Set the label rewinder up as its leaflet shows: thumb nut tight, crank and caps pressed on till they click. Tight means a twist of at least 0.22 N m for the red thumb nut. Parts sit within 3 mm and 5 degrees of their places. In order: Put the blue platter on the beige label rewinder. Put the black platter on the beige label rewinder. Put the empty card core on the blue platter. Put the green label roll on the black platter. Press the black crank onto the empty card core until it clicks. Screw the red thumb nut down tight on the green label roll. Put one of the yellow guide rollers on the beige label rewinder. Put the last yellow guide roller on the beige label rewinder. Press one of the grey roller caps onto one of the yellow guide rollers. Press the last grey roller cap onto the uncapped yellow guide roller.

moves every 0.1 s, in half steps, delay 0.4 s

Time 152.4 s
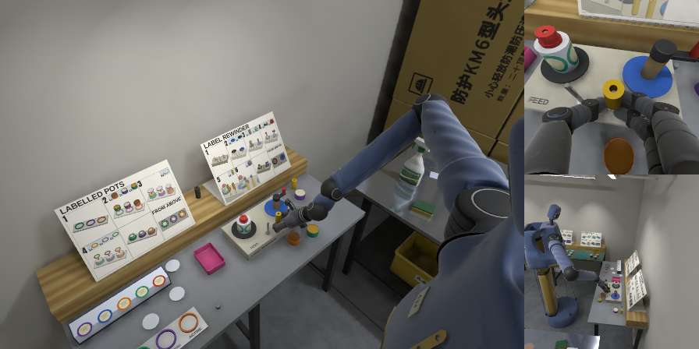C541 R517766478451576543567502574013t500481676i515519678m485514677e643637491

Rt500501500i500499500
Rt500499500i500501500m500501500
Rt500498500i500502500m500502500
Rt500496500i500504500m500504500
Rt500496500i500505500m500505500
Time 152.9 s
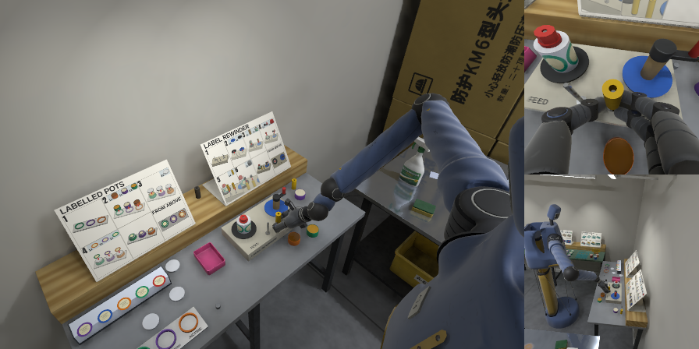C541 R517766478451576543567502574014t500481676i515519678m485515677e643637491

Rt500494500i500506500m500510501
Ri500504500m500511501
Rm500510501
Rm500508501
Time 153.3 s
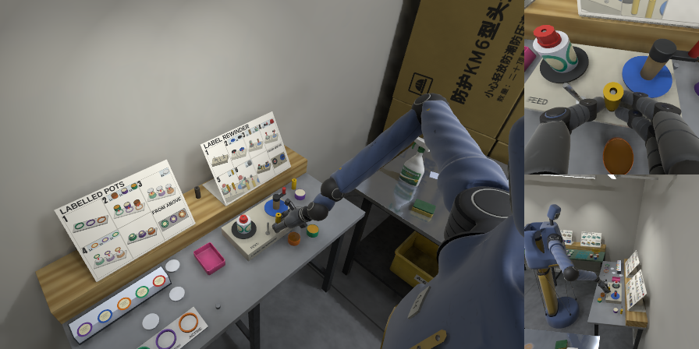C541 R517766478451576543567502574020t500477676i515522678m485517677e643637491

hold
Rm500504501
hold
Rm500502501
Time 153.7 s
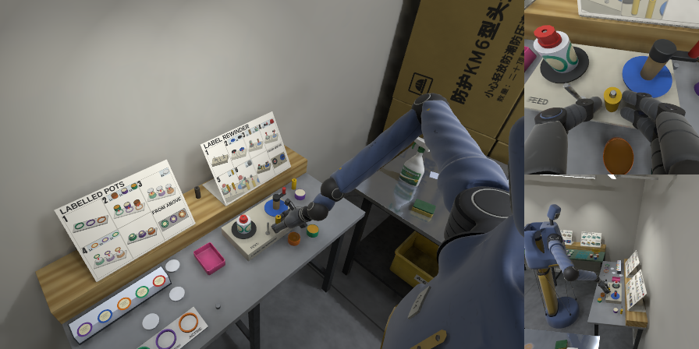C541 R517766478451576543567502574032t500472676i515527678m485526677e643637491

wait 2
R509476491m500501502
R517452482
R527426474500502500500m500498500
R531412470499506498500m500497499
R526400477496508497500m500497499
R518398495495512496500
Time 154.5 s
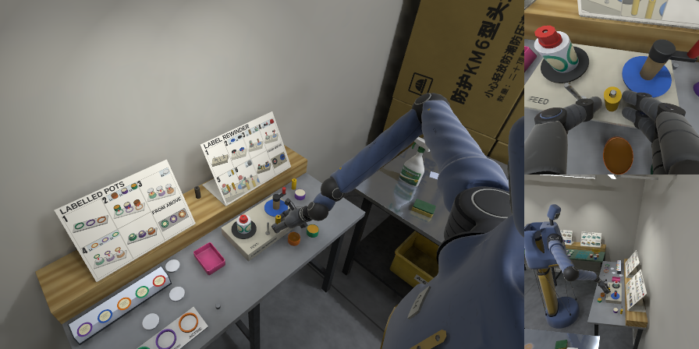C541 R518765478451576543567502574034t500472676i515527678m485530679e645636491

R515404524496514493500
R511418551495514491500
R514448577495516491500
R518480594496518493500
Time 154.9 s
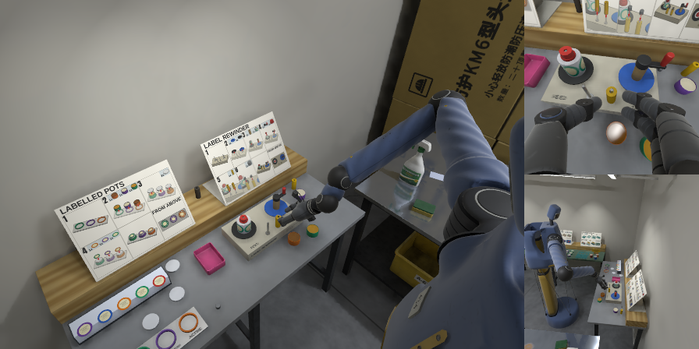C541 R524747472452576543570503572033t500472676i515527678m485528679e655632488

R520504602496516493500
R520514602494516494500e512494496
R520522598495516496500
R518524597495516496500
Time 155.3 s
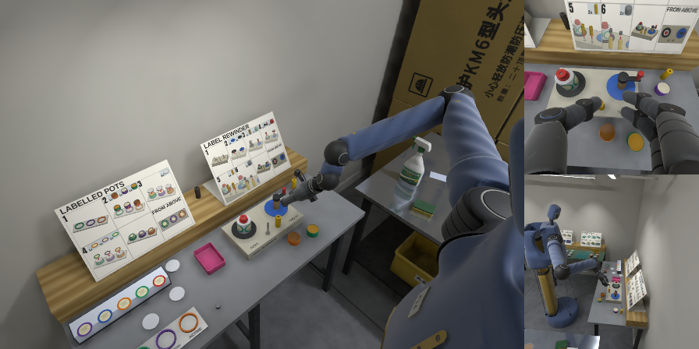C541 R527731483460580545576502565033t500472676i515527678m485527678e659628487

R521528595495516496500
R519530596495516496500
R519534596495514496500
R519540592496514497500
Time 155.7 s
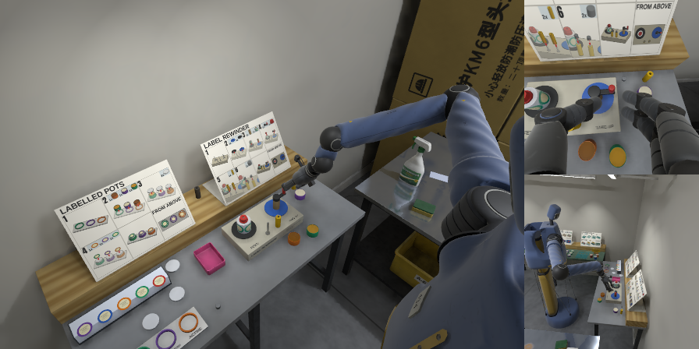C541 R531734506468583546583502555033t500472676i515527678m485527678e662627486

R518546585498514496500e466500513
R517552579498512496500
R511550564497510499500
R512548544497508499500
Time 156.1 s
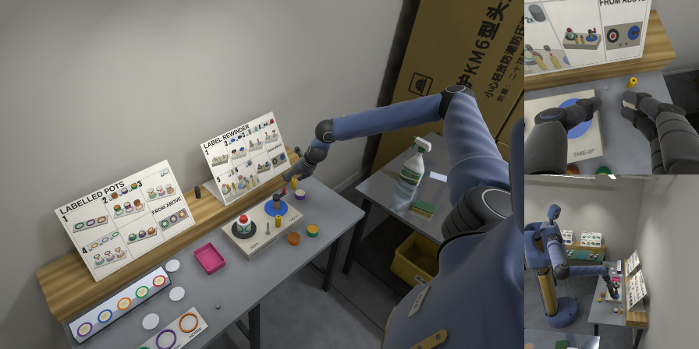C541 R536742527477586545589501545033t500472676i515527678m485527678e659628487

R507534526
R506522515
R506512506
R501506502
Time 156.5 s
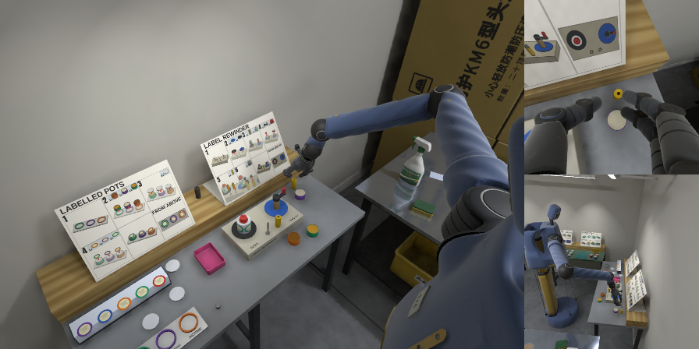C541 R539754545482588544593500537033t500472676i515527678m485527678e652628489

R500500500
hold
hold
hold
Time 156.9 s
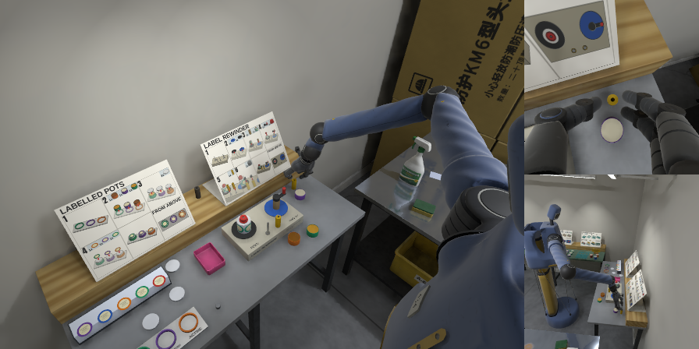C541 R540761550483589543594500535033t500472676i515527678m485527678e649630490

R500518500
R500542504
R499552507
R499550507e461512507
R502538504
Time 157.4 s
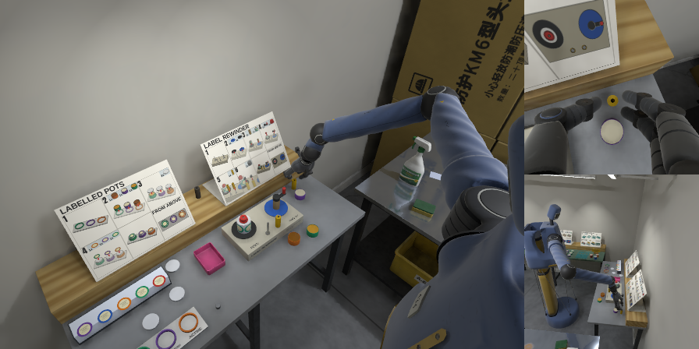C541 R540761550483588544594500535033t500472676i515527678m485527678e648630490

R498522501
R502512499
R501506497
hold
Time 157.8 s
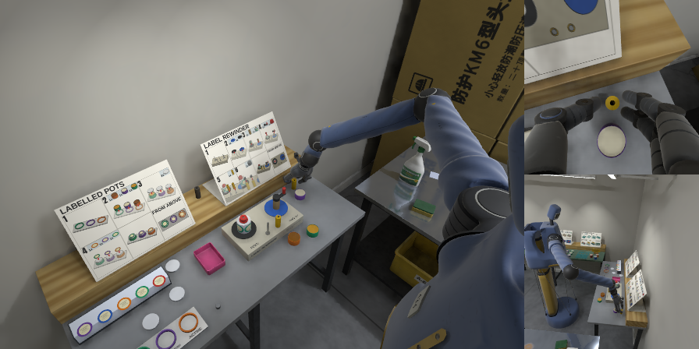C541 R540772552484589543594500535033t500472676i515527678m485527678e642632491

hold
hold
Rt500504501i500494500m500494500
hold
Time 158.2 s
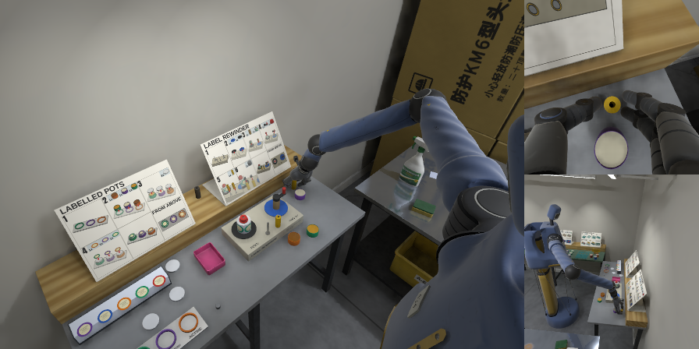C541 R540776553483588544594500535033t500472676i515527678m485527678e640633492

Rt500505500i500494500m500494500
Rt500506500i500494500m500494500
Rt500506500i500494500m500494500
Rt500506500i500494500m500494500
Rt500500499i500494499m500499499
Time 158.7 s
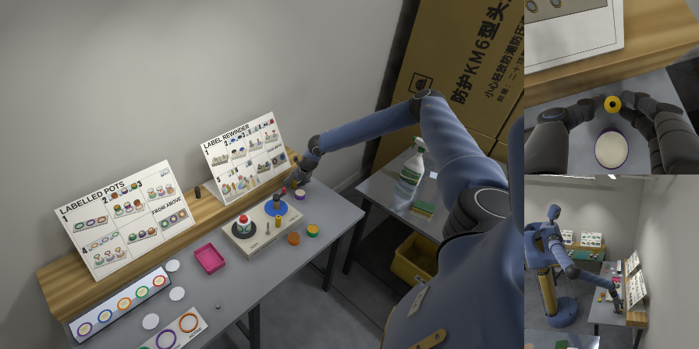C541 R540777553483588544594500535028t500474677i515524678m485524678e640633492

Rt500503499i500499500m500497499
Rt500506498i500498499m500495498
Rt500509497i500497498m500494498
R499492498
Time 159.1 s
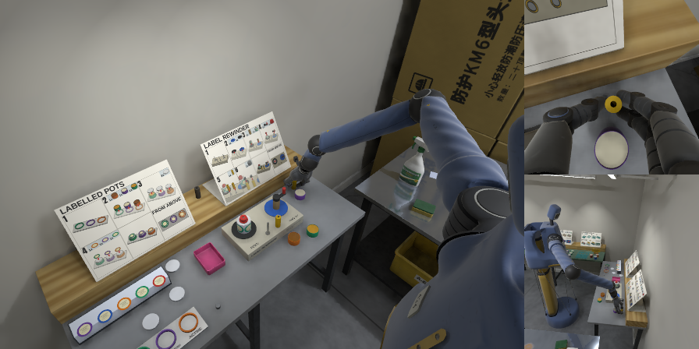C541 R540777553483588544594500535016t500480677i515517678m485519679e640633492

R499488498t500506498
R500474496m500493498
R502456495
R498432492500504500500
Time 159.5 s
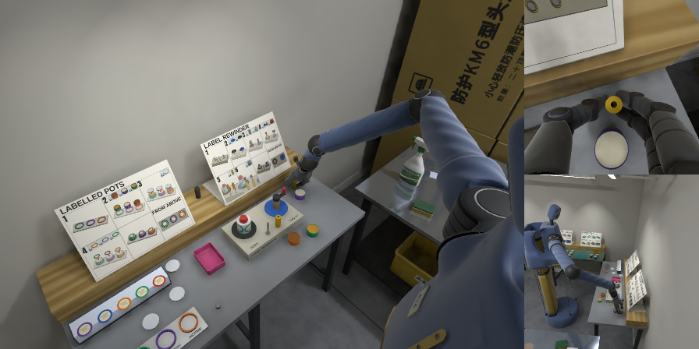C541 R540777553483588544594500535014t500481677i515515678m485518679e640633492

R496412484499508498500
R490402476499510498500
R489398474499512498500
R483402464499514498500e493478504
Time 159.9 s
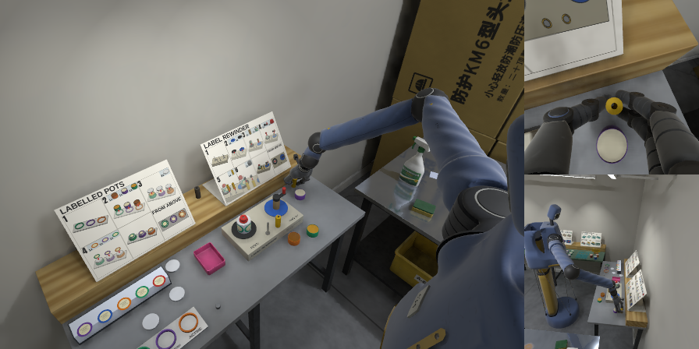C541 R540773553483588544594500535013t500481677i515515678m485518679e643632491

R477408449499514498500e482476505
R471426432498514496500
R463444418496516497500
R458460409496518497500
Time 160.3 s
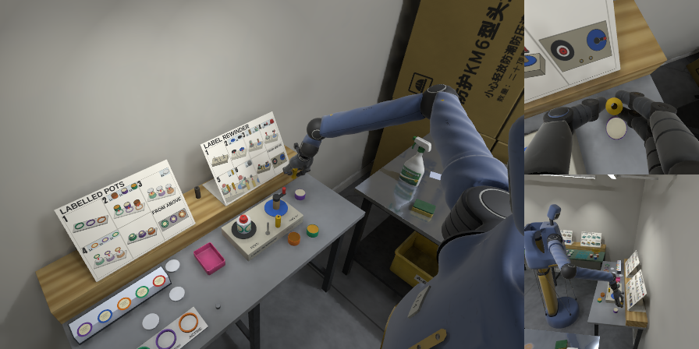C541 R538755549485588544595501530013t500481677i515515678m485518679e648628490

R458474404498516496500e425484513
R455482399498516496500e414484514
R455488399499516498500e410482509
R456496396497516499500e402466507
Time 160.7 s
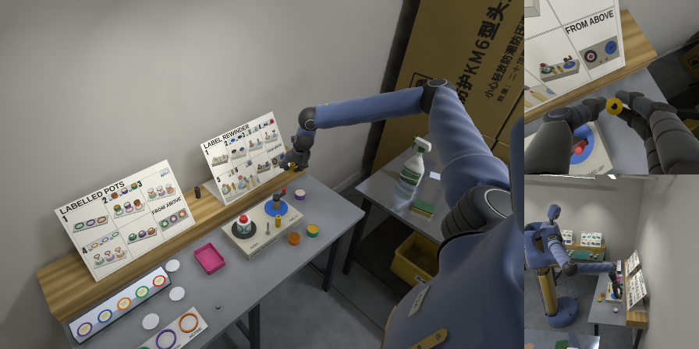C541 R533737537490589545598501520013t500481677i515515678m485518679e643624491

R457498398496516497500e393460503
R457496398496516497500e381454498
R457508398499516498500e378458492
R460518403499514498500e382468488
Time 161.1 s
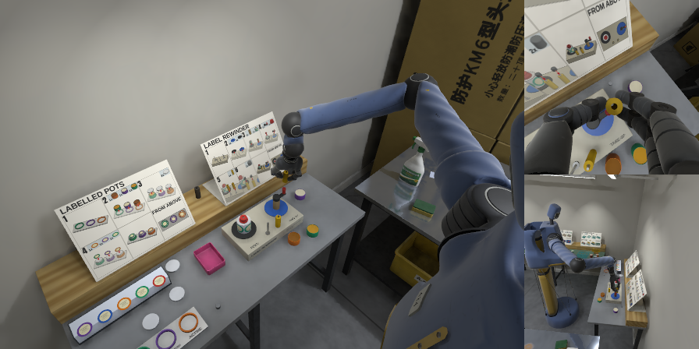C541 R523732515496590544600501507013t500481677i515515678m485518679e627620494

R465528412497512499500e391484483
R472534426497508499500e416504486
R482532449497504499500
R491522471
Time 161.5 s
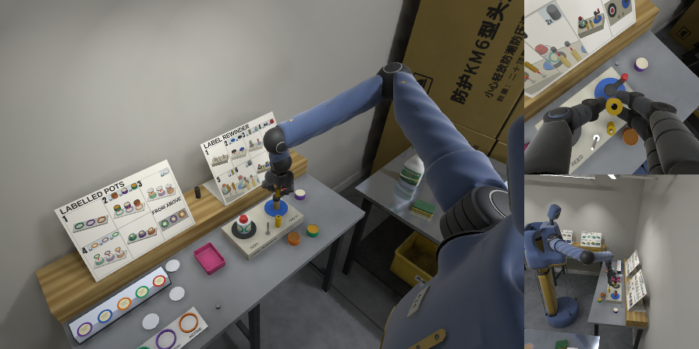C541 R514733493501590543600501496013t500481677i515515678m485518679e603610494

R497510486
R500500496500500500500
hold
hold
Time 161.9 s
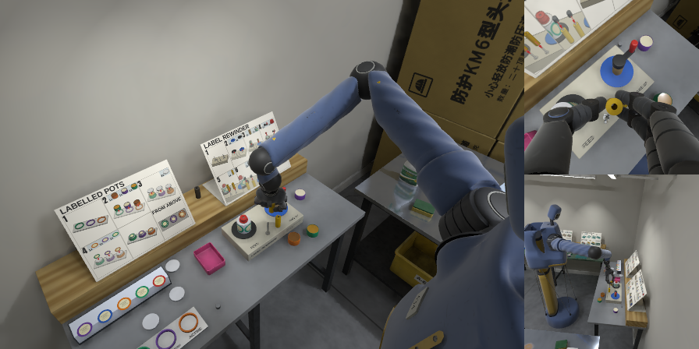C541 R508740479504590543599500489013t500481677i515515678m485518679e584609491

hold
hold
hold
hold
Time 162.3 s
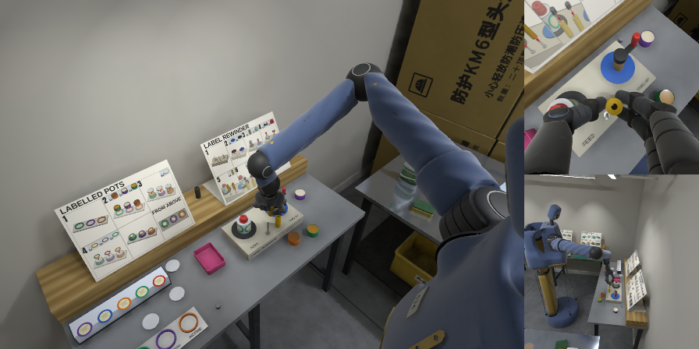C541 R507742477505591542599500489013t500481677i515515678m485518679e581610490

hold
R494498480496500497500
R486500465493500495500e468490492
R485502463493500495500e462480488
R487504471494500497500e469484489
R495510482e484498495
R500514491
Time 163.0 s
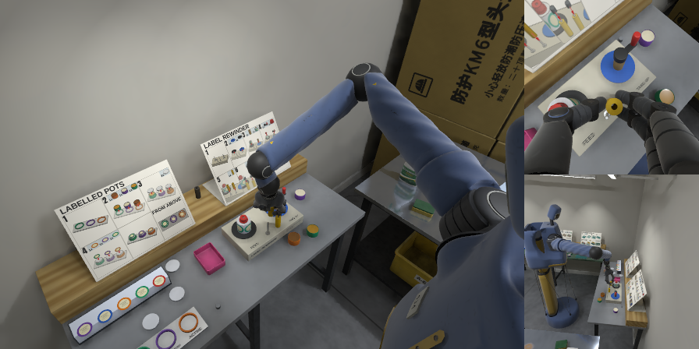C541 R507742477505591542599500489013t500481677i515515678m485518679e580610490

R501518497
R502522499
R501534497
R500546496
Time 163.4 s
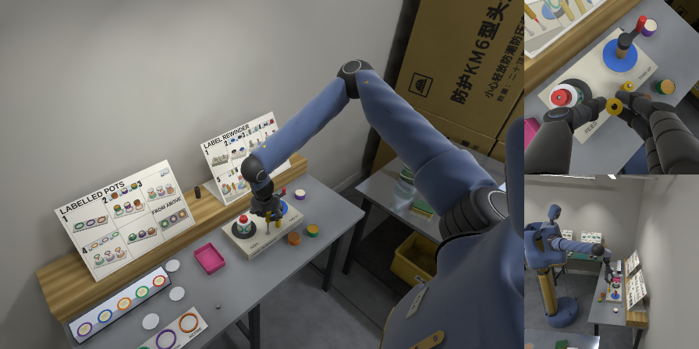C541 R504744470508592537599496489013t500481677i515515678m485518679e573607488

R501552497e497548504
R504548498
R503538496
R501524497i500498500m500493497
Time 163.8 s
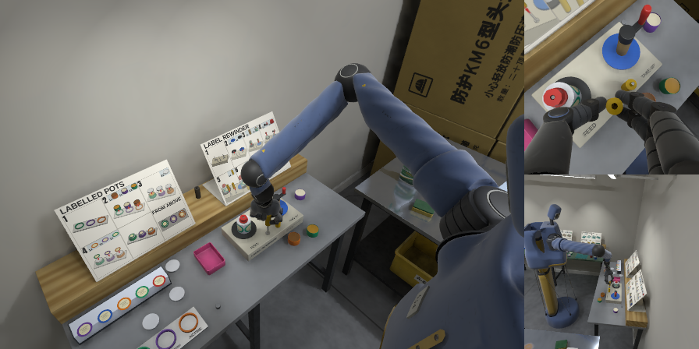C541 R504750470508593537599496489013t500481677i515515678m485518679e571610488

R501510497
hold
hold
R501498497
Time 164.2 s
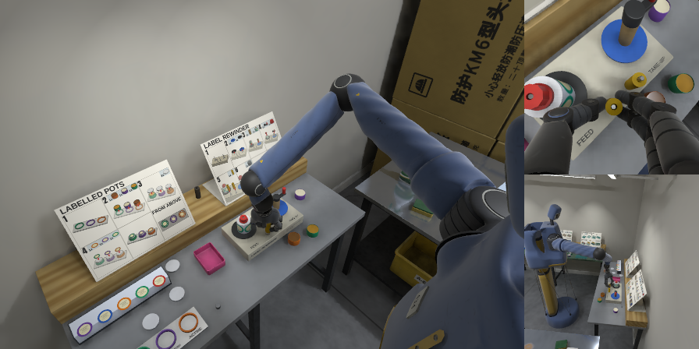C541 R504761470508593537599495489013t500481677i515515677m485518679e569618488

hold
hold
Rt500503499i500499500m500496499
Rt500499500i500499500m500499500
R501496497t500498500i500502500m500501500
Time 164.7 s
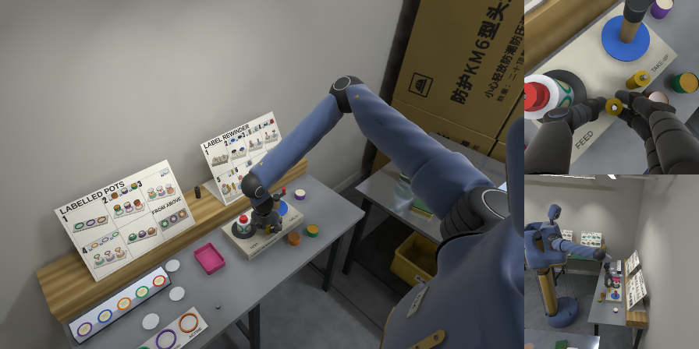C541 R504763470508593537599496489013t500481677i515515678m485518679e569620488

Rt500497500i500503500m500503500
Rt500497500i500505500m500504500
Rt500493500i500509500m500508500
Rt500489500i500514500m500512500
hold
Rm500505500
hold
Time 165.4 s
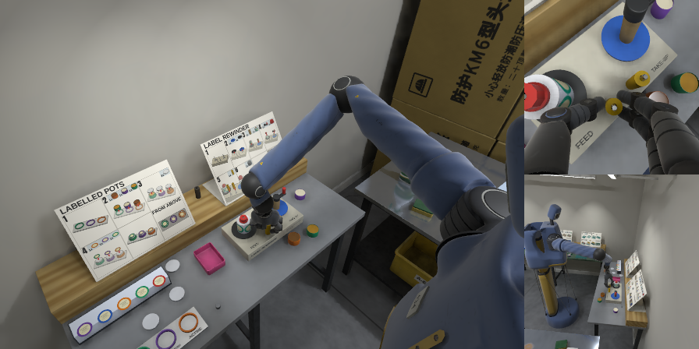C541 R504763470508593537599496489021t500477677i515519678m485521679e569620488

hold
hold
hold
hold
hold
